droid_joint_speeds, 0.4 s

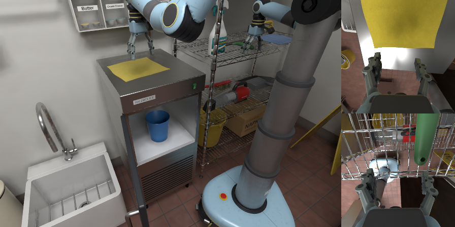R joints 6 0 94 0 -100 0, 401 -241 443, 0 0 -100, 0 -100 0, 104. L joints 16 25 88 25 -106 4, 446 404 523, -2 0 -100, 8 -100 0, 80. Torso joints 711. Camera -338 681 788, 72 -38 -58, -48 -88 -2

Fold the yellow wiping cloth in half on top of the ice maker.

[0.00, 0.00, 0.01, 0.00, 0.00, 0.00, 0.00, 0.32, -0.26, -0.80, -0.31, 0.44, -0.18, 0.23, 0.000]
